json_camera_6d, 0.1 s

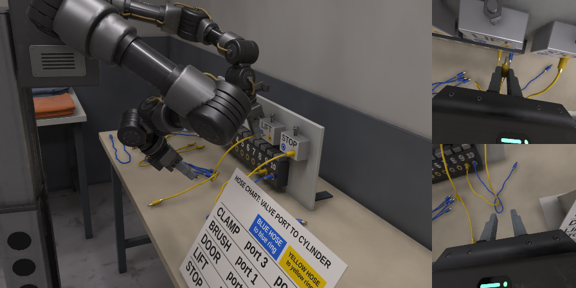R -76 77 1125, 62 57 55, 42 35 -84, 30. L 135 -33 1370, 29 83 47, 38 35 -85, 14. Base. Camera 687, 3 -93 -37
{"right": {"position": [-0.076, 0.077, 1.125], "rotation": [0.664, -0.747, 0.023, 0.421, 0.349, -0.837], "gripper": 0.030}, "left": {"position": [0.135, -0.033, 1.370], "rotation": [0.878, -0.427, 0.216, 0.382, 0.354, -0.854], "gripper": 0.014}, "base": [0.000, 0.000, 0.000]}

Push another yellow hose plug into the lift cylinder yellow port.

{"right": {"position": [-0.077, 0.077, 1.125], "rotation": [0.663, -0.748, 0.022, 0.422, 0.349, -0.837], "gripper": 0.030}, "left": {"position": [0.144, -0.020, 1.380], "rotation": [0.865, -0.438, 0.244, 0.414, 0.350, -0.841], "gripper": 0.000}, "base": [0.000, 0.000, 0.000]}
